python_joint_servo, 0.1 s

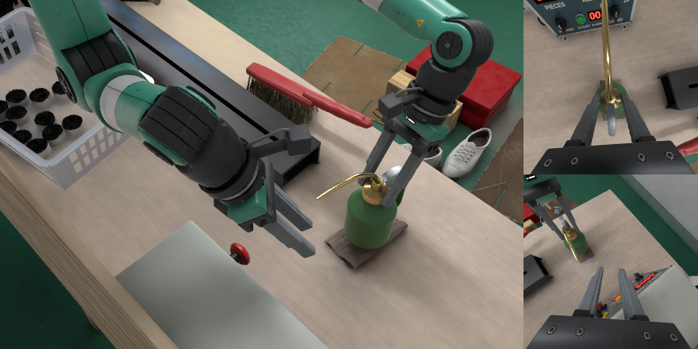R joints 8 26 94 -153 100 -47, 463 -154 227, 35 40 -85, 75 -66 0, 28. L joints -8 42 45 -154 86 -90, 445 32 134, -4 -44 -90, -100 10 0, 39. Torso joints 356. Base. Camera 717 -462 852, -45 42 -79, 69 72 -1
right.servo_j([0.135, 0.450, 1.646, -2.674, 1.744, -0.819])
right.gripper.move(0.028)
left.servo_j([-0.132, 0.731, 0.785, -2.684, 1.508, -1.566])
left.gripper.move(0.039)
torso.move(0.356)
base.move(0.000, 0.000, 0.000)

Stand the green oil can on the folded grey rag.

right.servo_j([0.135, 0.451, 1.645, -2.674, 1.743, -0.820])
left.servo_j([-0.131, 0.760, 0.662, -2.678, 1.425, -1.610])
left.gripper.move(0.025)
